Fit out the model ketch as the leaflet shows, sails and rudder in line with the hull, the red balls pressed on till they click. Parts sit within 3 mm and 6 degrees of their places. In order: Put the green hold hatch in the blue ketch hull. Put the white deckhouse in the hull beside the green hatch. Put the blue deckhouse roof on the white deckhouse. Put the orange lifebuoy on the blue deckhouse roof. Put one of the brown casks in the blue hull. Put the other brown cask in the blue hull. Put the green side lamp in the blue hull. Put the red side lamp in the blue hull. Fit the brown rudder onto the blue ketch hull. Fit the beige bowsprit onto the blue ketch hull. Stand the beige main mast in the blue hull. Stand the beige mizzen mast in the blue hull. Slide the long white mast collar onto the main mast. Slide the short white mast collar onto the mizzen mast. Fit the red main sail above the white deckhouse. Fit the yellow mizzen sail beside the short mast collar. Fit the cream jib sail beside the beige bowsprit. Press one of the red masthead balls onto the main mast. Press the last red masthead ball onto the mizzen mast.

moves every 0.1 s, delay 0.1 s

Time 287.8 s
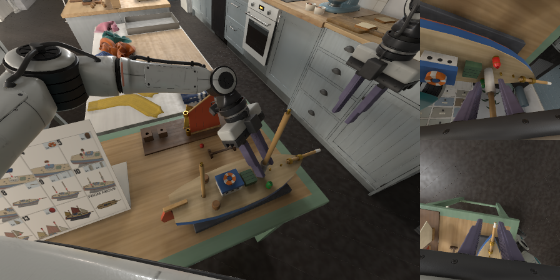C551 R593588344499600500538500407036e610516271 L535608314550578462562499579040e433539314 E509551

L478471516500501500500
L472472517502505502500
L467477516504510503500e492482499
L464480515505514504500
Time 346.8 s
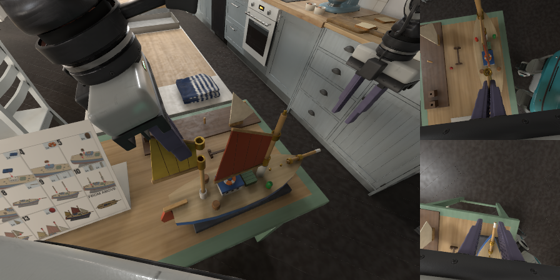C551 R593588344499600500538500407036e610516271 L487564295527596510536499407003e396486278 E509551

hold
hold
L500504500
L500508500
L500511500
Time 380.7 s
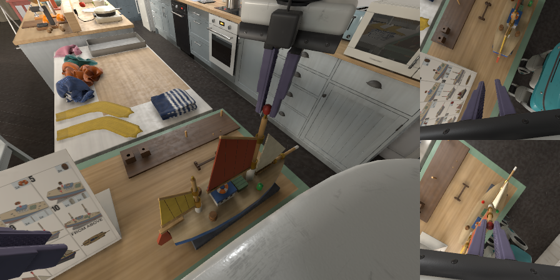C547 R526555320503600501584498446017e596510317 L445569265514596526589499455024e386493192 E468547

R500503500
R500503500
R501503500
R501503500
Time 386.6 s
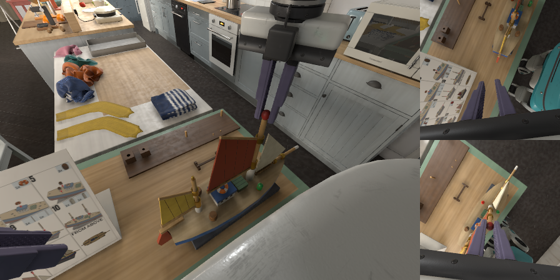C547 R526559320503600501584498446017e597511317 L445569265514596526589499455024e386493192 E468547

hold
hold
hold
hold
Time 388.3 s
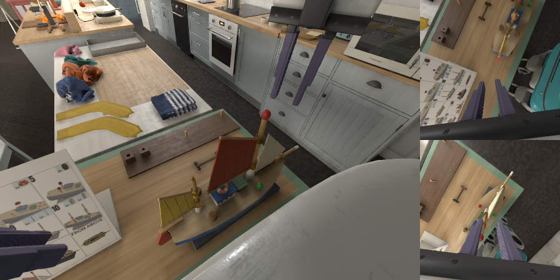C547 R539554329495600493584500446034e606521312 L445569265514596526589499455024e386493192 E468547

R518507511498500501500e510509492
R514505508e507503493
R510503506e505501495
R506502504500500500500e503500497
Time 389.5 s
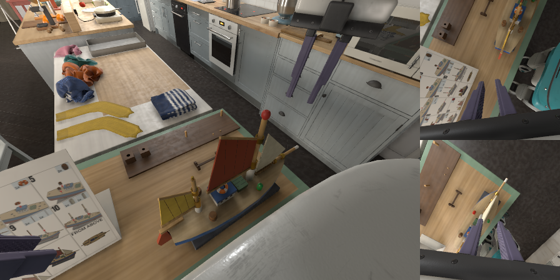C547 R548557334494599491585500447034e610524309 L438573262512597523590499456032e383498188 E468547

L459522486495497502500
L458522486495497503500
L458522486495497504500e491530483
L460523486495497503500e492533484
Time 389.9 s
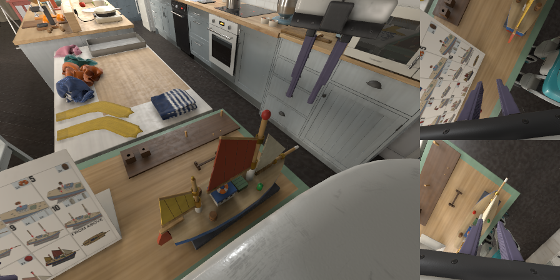C547 R548557334494599491585500447034e610524309 L420582256508598516592499460032e378512179 E468547

L463525484495497503500e495532482
L466527480496497503500e497532480
L471529477496497503500e500532476
L474531474496497502500e504531475
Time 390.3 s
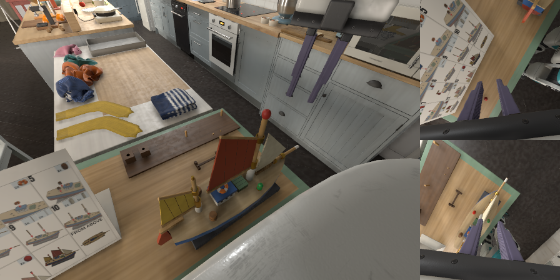C547 R548556334494599491585500447034e610524309 L405594248505599510593499464032e377526170 E468547

L476533474497498502500
L477532474497498502500
L477531474496497502500
L477531475496497502500
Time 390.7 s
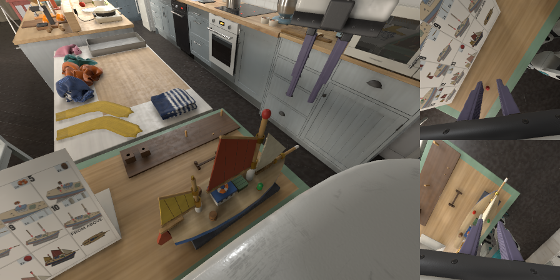C547 R548556334494599491585500447034e610524309 L395608236503600505595498468032e381538158 E468547

R500500501 L481534478497497502500e510510482
L486537481e508504487
L492535487
L497531493
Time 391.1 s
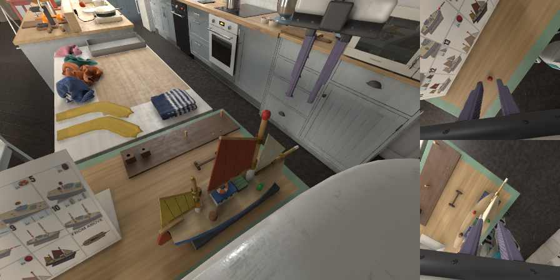C547 R548556334494599491585500447034e610524309 L388624228502600502595499470032e385541153 E468547

L498523496
L499515497
L499509498
L499505498
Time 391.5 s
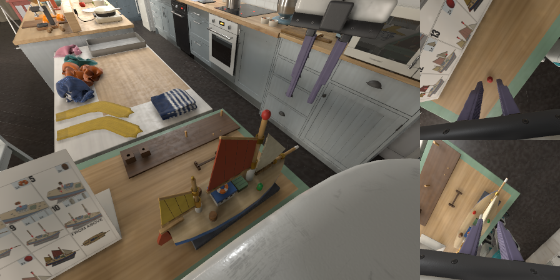C547 R548556334494599491585500447034e610524309 L388632226502600502595499470032e384541153 E468547

hold
hold
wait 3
L500500501
hold
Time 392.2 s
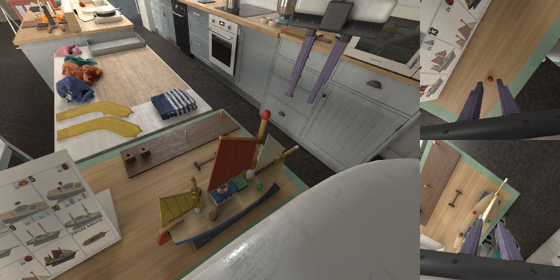C547 R548556334494599491585500447034e610524309 L388632226501600502595499470032e385541153 E468547

L500500501
hold
hold
L500506499499500500496
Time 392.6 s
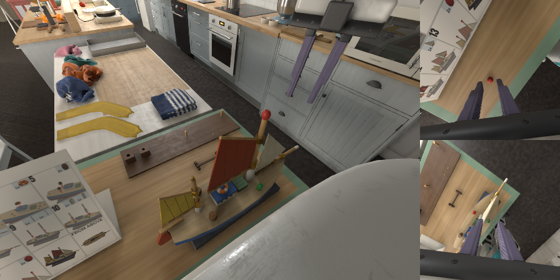C547 R548556334494599491585500447034e610524309 L388632226502600502595499470032e384541153 E468547

L500512499
L500514499
L501513500
L501513500
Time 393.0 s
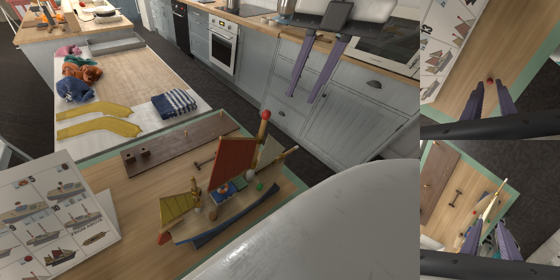C547 R548556334494599491585500447034e610524309 L388638226502600501595499470028e383540156 E468547

L500514499
L499514499499500501500
L500512500
L500507500
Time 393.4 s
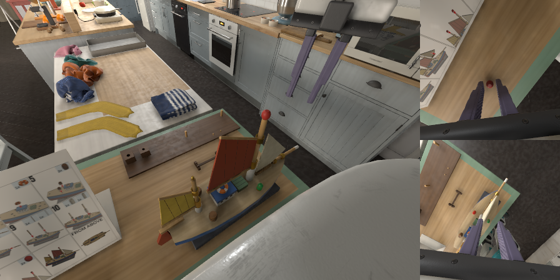C547 R548556334494599491585500447034e610524309 L388644226501600500595499470028e381540160 E468547

hold
hold
hold
L500502500
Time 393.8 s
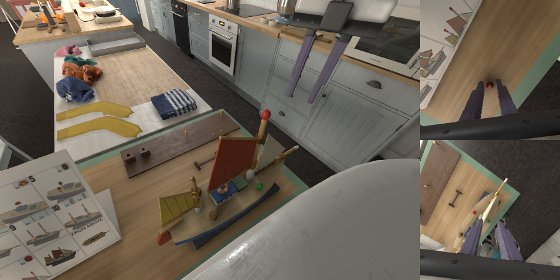C547 R548556334494599491585500447034e610524309 L388644226501600500595499470028e381540160 E468547

L500503500
L499503500
L499502500
hold
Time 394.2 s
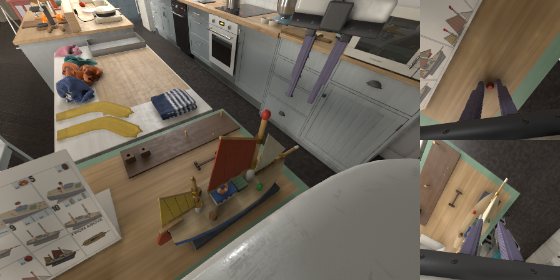C547 R548556334494599491585500447034e610524309 L387645226501600500595499470028e380540161 E468547

hold
hold
L500500500500500500472
hold
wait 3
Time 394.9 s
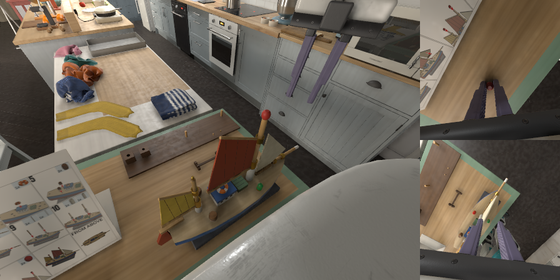C547 R548556334494599491585500447034e610524309 L387646226501600500595499470016e380540161 E468547

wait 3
L500495501
L501489501
L501483501
L501479501
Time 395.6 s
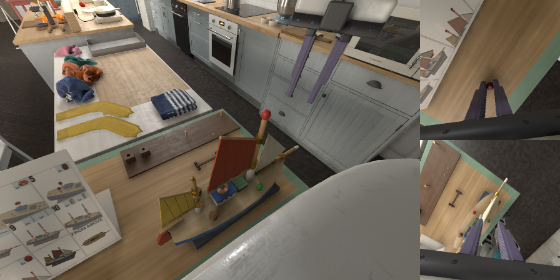C547 R548556334494599491585500447034e610524309 L388642226501600500595499470016e381540159 E468547

L501481502
L500487501
L500492501
L501494502
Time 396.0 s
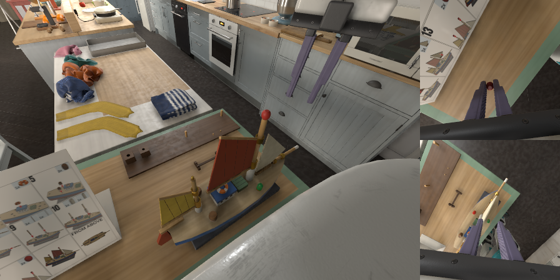C547 R548556334494599491585500447034e610524309 L388635226501600500595499470016e383540156 E468547

L503490504
L506482508
L510472514
L513464518
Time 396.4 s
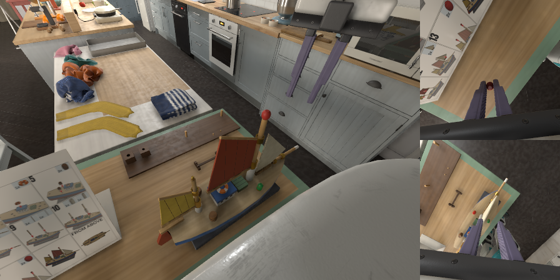C547 R548556334494599491585500447034e610524309 L390629229501600500595500470016e382539158 E468547

L513461519
L513461519
L515462521
L517464522
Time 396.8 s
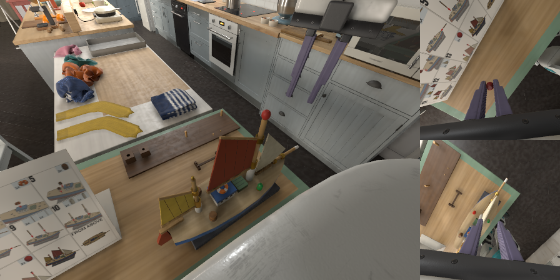C547 R548556334494599491585500447034e610524309 L396612238500600501595500470016e378535166 E468547

L520465522
L523466522e491487532
L525468522
L526469521
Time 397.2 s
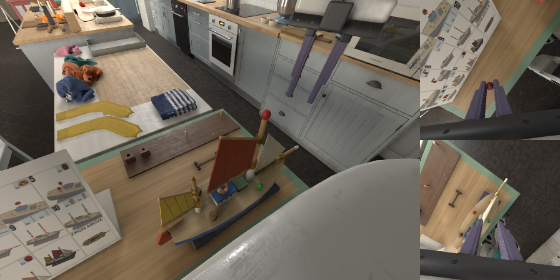C547 R548556334494599491585500447034e610524309 L405596248500600500595500470016e374529181 E468547

L525468521
L524468522
L525469522
L526470522e507476534
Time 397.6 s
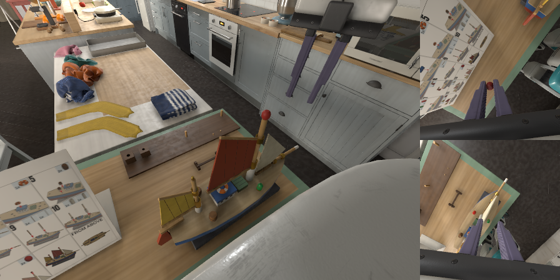C547 R548556334494599491585500447034e610524309 L416582257500600500595500470016e374520197 E468547

L530475522e510476535
L535482522501500499500e512479537
L538486522e514481538
L538488522e517483537
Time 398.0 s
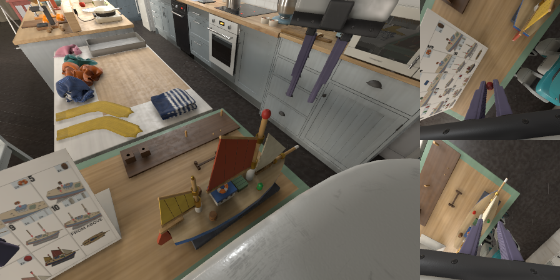C547 R548556334494599491585500447034e610524309 L430572267500600500595500470016e380510213 E468547

L540489522501500498500e520485537
L541489522e522485536
L540489522e525486535
L539489521e527487532
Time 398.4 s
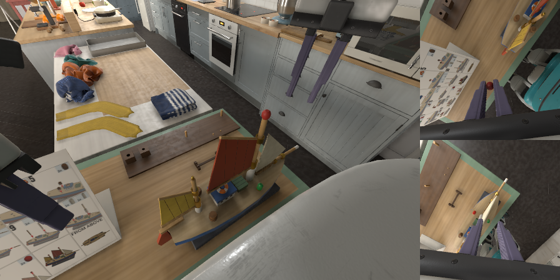C547 R548556334494599491585500447034e610524309 L445568275502600501595499470016e387505226 E468547

L539491521501500499500e528489530
L540494520e529491529
L542500518e530494528
L543505517e532496527
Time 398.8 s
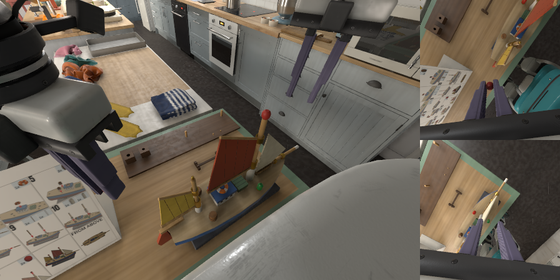C547 R548556334494599491585500447034e610524309 L465564285502600501595498470016e403499244 E468547

L543508517e533499526
L541510518e534502525
L534512516e529504520
L525513514e521505515
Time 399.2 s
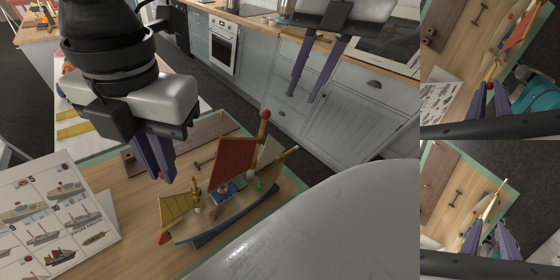C547 R548556334494599491585500447034e610524309 L481567292502600501595498470016e415499253 E468547

L516512510e513505510
L510510507e508504506
L505506504500500499500
L502503502
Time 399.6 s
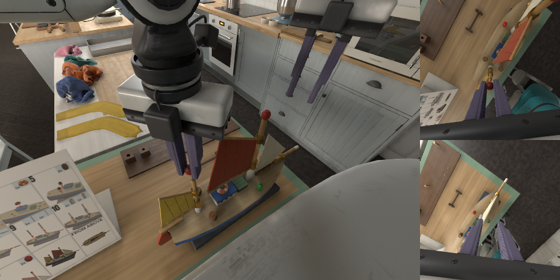C547 R548556334494599491585500447034e610524309 L489572297503600502595498470016e423501258 E468547

L500501501
hold
hold
L500502500
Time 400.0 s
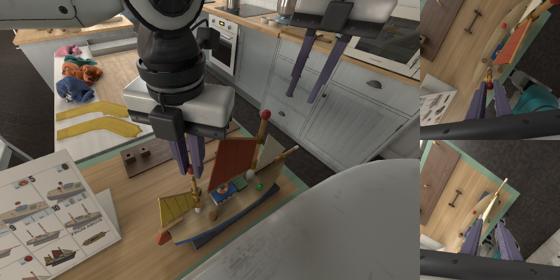C547 R548556334494599491585500447034e610524309 L490573297503600501595497470016e423501258 E468547

L499505499
L499506499
L499505500
L499503500
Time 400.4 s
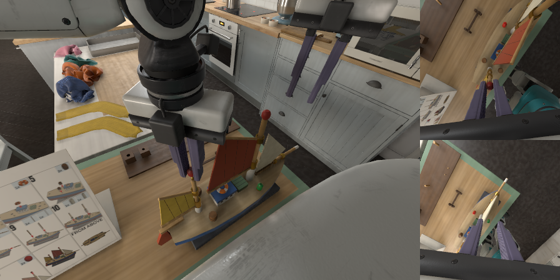C547 R548556334494599491585500447034e610524309 L489575297503600502595497470016e423502259 E468547

hold
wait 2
L501501500
hold
L501501499
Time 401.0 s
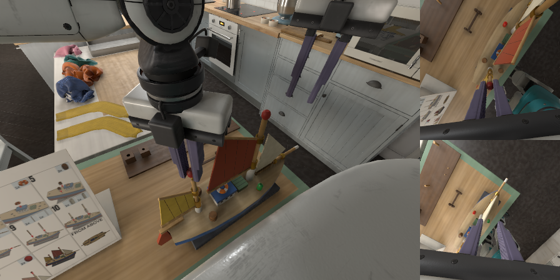C547 R548556334494599491585500447034e610524309 L489575297503600501595497470016e422503259 E468547

hold
hold
hold
L500501500
L499502500
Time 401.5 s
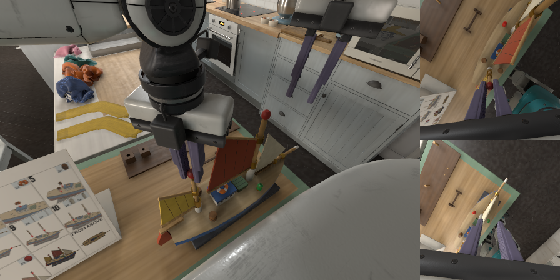C547 R548556334494599491585500447034e610524309 L490576297503600501595497470016e422503259 E468547

L499503500
L500503500
L500502500
L500502500
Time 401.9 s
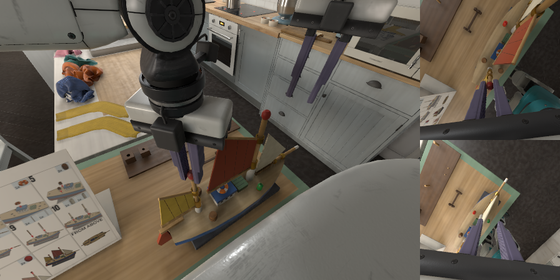C547 R548556334494599491585500447034e610524309 L489577297503600501595497470016e422503259 E468547

L500502500
L500502500
hold
hold
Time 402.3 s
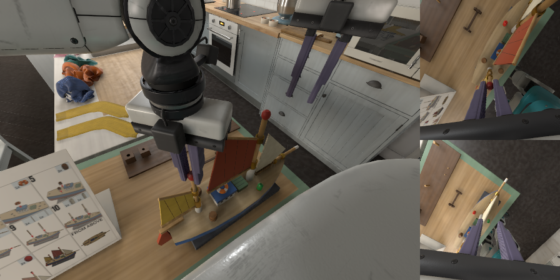C547 R548556334494599491585500447034e610524309 L489578297503600501595497470016e422504259 E468547

hold
L500501500
L500502500
L500502500
L500502500
L500502500
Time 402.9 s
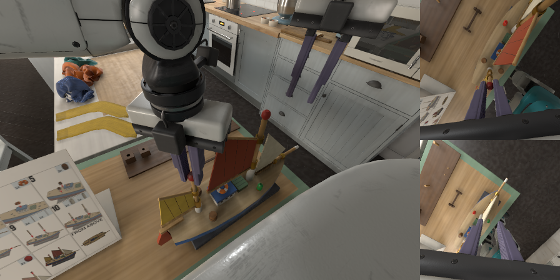C547 R548556334494599491585500447034e610524309 L489578297503600501595497470016e422504259 E468547

L500502500
L500502500
L500503500
L500504500
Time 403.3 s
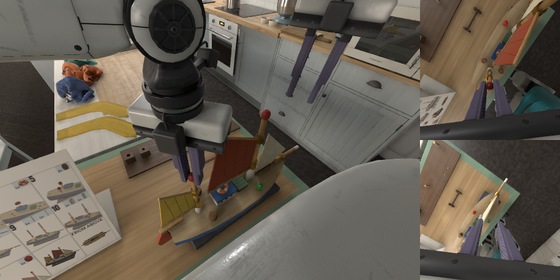C547 R548556334494599491585500447034e610524309 L489579297503600502595497470016e422504259 E468547

L499504500
L499505500
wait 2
L500504500
L499502500
L500500500
R500500500 L500499500
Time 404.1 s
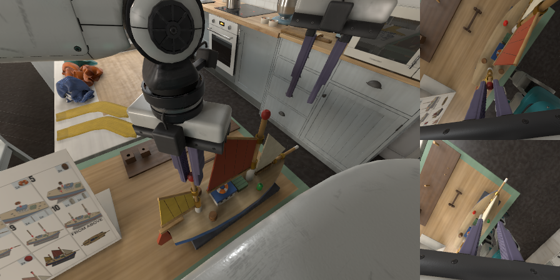C547 R548556334494599491585500447034e610524309 L489579297503600502595497470016e422504259 E468547

L500497500
L500496500
L499497500
L500498500
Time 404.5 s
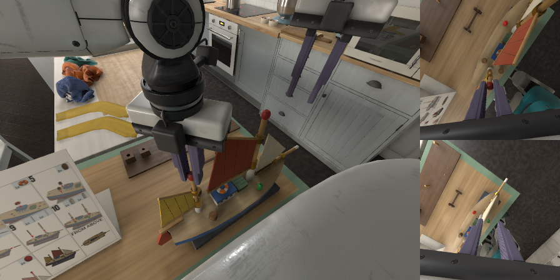C547 R548556334494599491585500447034e610524309 L489578297503600501595497470016e422504259 E468547

hold
L500499500
hold
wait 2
L500502500
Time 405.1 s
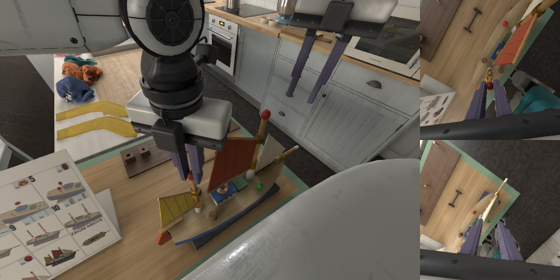C547 R548556334494599491585500447034e610524309 L489577297503600501595497470016e422504259 E468547

L500503500
L500504499
L501503499
L500503500
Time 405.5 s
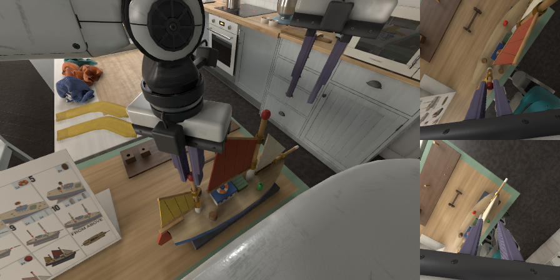C547 R548556334494599491585500447034e610524309 L489579297503600502595497470016e422504259 E468547

hold
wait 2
L500501500500500500518
hold
hold
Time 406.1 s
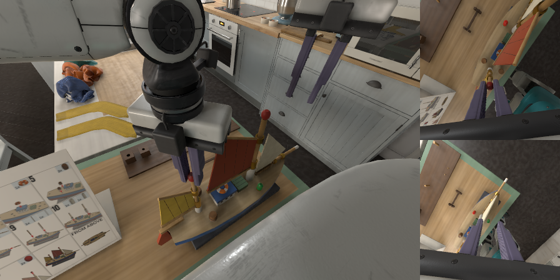C547 R548556334494599491585500447034e610524309 L489579297503600502595497470016e422504259 E468547

hold
hold
hold
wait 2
L499492499
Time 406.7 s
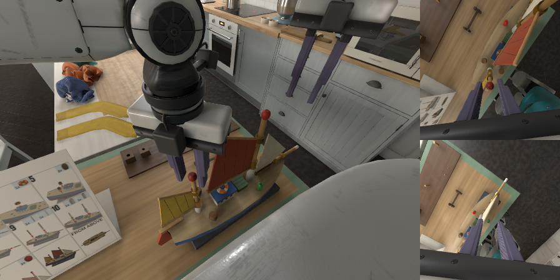C547 R548556334494599491585500447034e610524309 L489579297503600502595497470034e422505259 E468547

L499484498
L498480499e500489494
L498481499
L496484497
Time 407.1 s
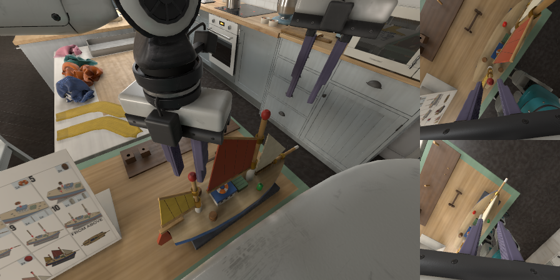C547 R548556334494599491585500447034e610524309 L489572296503600502595497470034e422501257 E468547

L492485494
L486480490
L481476486
L478477485
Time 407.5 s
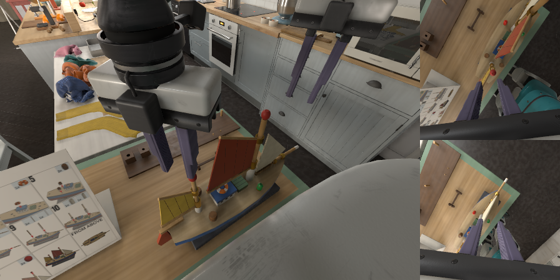C547 R548557334494599491585500447034e610524309 L484564293503600502595497470034e418499254 E468547

L476481484e480491481
L472487484
L470492483
R500500500 L470495482
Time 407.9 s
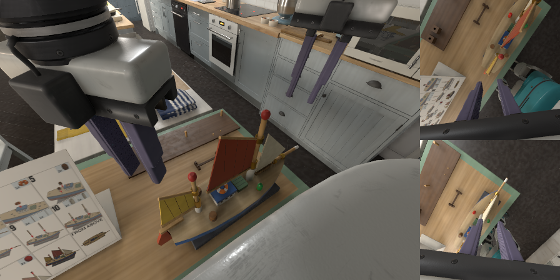C547 R548557334494599491585500447034e610524309 L471557285504600502595497470034e406496243 E468547

L471495481
L475496483
L479497487e485501482
L485498491
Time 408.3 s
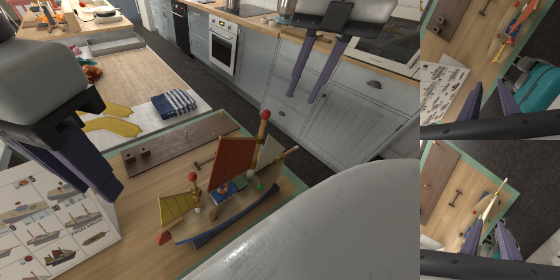C547 R548557334494599491585500447034e610524309 L460555278504600502595497470034e397497234 E468547

L490498494
L494499497
L496500499
L498500499
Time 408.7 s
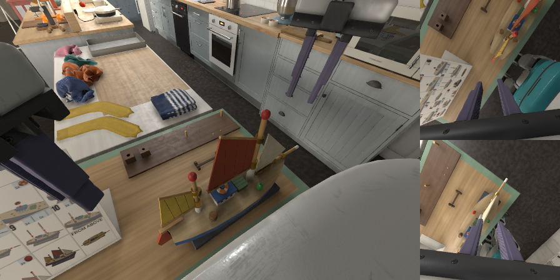C547 R548556334494599491584500447034e610524309 L457554276503600502595497470034e394498232 E468547

hold
hold
hold
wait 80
R502500506500500500540 L496500498500500500540
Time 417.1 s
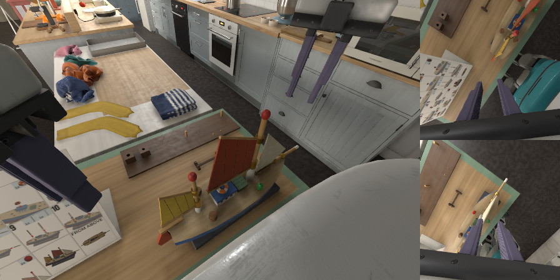C547 R548556334494599491585500447034e610524309 L457554276503600502595497470034e394498232 E468547

R504500513500500500540 L493499496500500500540
R505501519499500500540 L492499495500500500540
R506502524500500500540 L492500494500500500540
R508501527500500500540 L492501494500500500540
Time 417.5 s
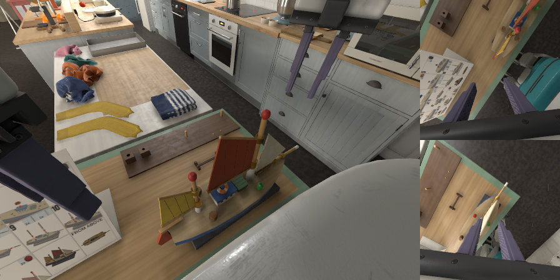C547 R550557342494599490585500447059e609523310 L453554274503600502595497470081e392499228 E468547

R508501527500500499540 L492500494500500500540
R508501527501500499540 L491500495500500500526
R507501526501500500530 L490500495
R506501522 L491500495
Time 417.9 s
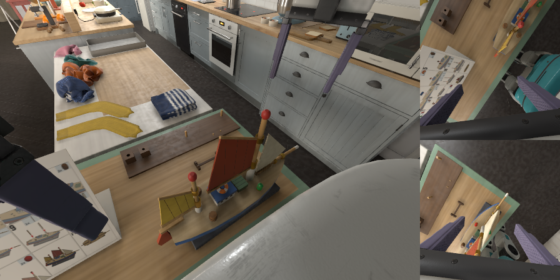C547 R553557354494599489585499447128e606521313 L450554271503600502595497470128e389500225 E468547

R506501517 L492500495
R504500513
R503500509
R502499506 L500500500
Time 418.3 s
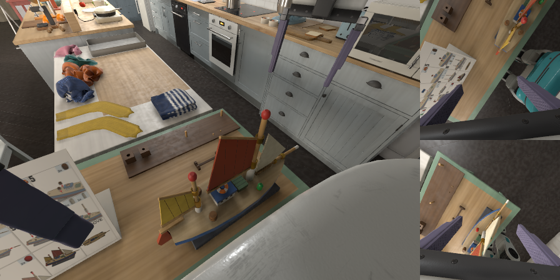C547 R555557360494599490585500447128e604520314 L448554270503600502595497470128e388501223 E468547

R501499503e500495499
hold
hold
hold
